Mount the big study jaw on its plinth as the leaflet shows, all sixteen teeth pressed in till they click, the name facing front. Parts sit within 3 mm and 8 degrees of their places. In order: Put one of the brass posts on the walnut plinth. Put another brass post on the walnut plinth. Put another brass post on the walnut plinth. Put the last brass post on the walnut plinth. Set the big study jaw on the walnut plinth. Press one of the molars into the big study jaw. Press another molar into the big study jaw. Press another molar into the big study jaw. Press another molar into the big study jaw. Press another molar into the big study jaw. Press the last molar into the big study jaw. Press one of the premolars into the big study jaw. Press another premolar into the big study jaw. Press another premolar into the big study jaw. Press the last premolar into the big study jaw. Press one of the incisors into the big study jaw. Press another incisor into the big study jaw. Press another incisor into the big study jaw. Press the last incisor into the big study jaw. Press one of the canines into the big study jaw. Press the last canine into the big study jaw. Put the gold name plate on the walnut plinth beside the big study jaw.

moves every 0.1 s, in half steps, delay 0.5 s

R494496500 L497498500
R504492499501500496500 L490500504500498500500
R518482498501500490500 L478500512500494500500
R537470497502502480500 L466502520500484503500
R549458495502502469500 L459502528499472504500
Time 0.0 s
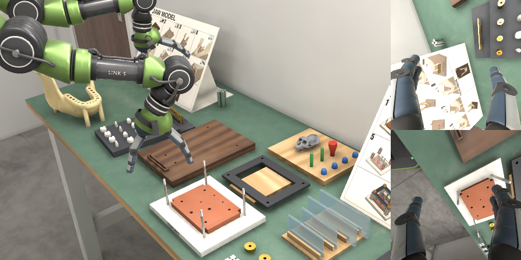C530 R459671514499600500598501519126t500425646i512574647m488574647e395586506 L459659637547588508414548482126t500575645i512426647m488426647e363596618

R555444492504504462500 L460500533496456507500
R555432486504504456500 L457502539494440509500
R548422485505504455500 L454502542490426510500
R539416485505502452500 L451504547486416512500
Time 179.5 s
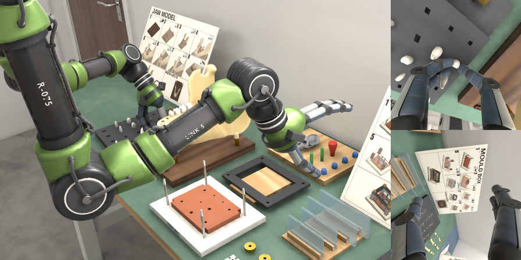C530 R551638469580549534541413527126t500425646i512574647m488574647e437621423 L447694597500600501585500447010t500512645i512487645m488482647e386616536

L501456496
L507438493500498500500
L513422487500496500500
L522406471500494500500
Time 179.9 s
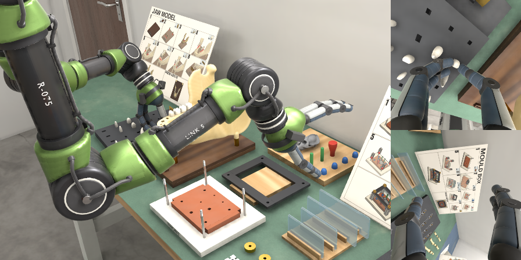C530 R551638469580549534541413527126t500425646i512574647m488574647e437621423 L447692597500600501585500447010t500512645i512487645m488482647e385616536

L530398457500494500500
L539398440500492500500
L544404429499492501500
L550414417497492500500
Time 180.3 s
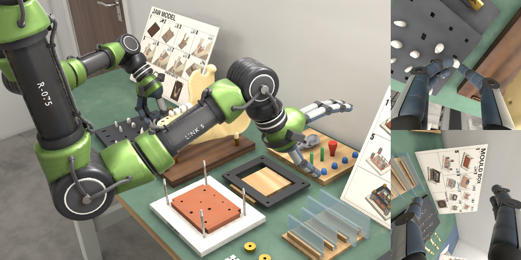C530 R551638469580549534541413527126t500425646i512574647m488574647e437621423 L449683596500600502585501448010t500512645i512487645m488482647e384617534

L554424410499492499500
L558438403499492499500
L556450399500492500500
L553468399500492500500
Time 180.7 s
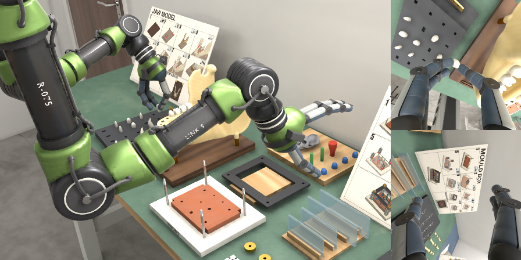C530 R551638469580549534541413527126t500425646i512574647m488574647e437621423 L454668589500600502587501451010t500512645i512488645m488482647e384618531

L548484404
L541500417499494499500
L533514432
L522526452
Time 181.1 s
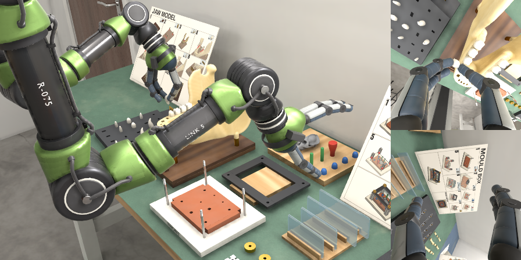C530 R551638469580549534541413527126t500425646i512574647m488574647e437621423 L463656574500600502589501455010t500512645i512488645m488482647e384618526

L514534469
L505532486
L501526493
hold
